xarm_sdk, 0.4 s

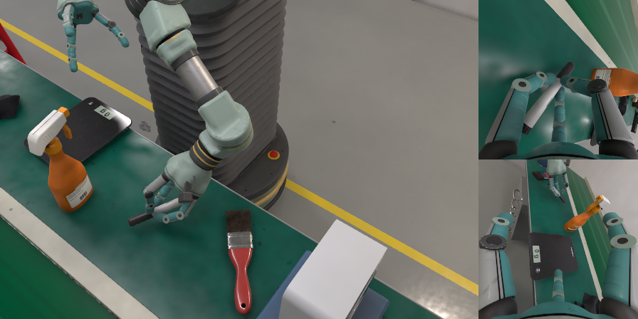R 431 -21 189, 45 79 -42, 89 -45 12, 142, tips 0 -82 147, 71 41 147, -71 41 147. L 611 342 49, 60 -35 -72, 62 -36 70, 12, tips 0 12 144, 13 -5 146, -14 -5 146. Camera 909 780 774, -53 -40 -75, -60 80 0
right.set_servo_cartesian([431.1, -21.1, 188.9, 164.1, -64.2, 77.5])
right.set_gripper_position(850)
right.move_thumb(0.0, -81.8, 146.7)
right.move_index(70.7, 40.8, 146.7)
right.move_middle(-70.7, 40.8, 146.8)
left.set_servo_cartesian([611.0, 341.6, 49.4, 135.8, 0.3, 59.9])
left.set_gripper_position(70)
left.move_thumb(0.0, 12.3, 144.3)
left.move_index(13.5, -4.8, 145.6)
left.move_middle(-14.2, -4.9, 145.6)

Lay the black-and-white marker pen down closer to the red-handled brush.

right.set_servo_cartesian([431.0, -21.0, 189.0, 164.0, -64.1, 77.7])
left.set_servo_cartesian([606.8, 343.4, 50.3, 135.9, 0.4, 54.0])
left.set_gripper_position(0)
left.move_thumb(0.0, 10.6, 143.4)
left.move_index(1.5, -3.8, 140.6)
left.move_middle(-2.1, -3.1, 140.6)
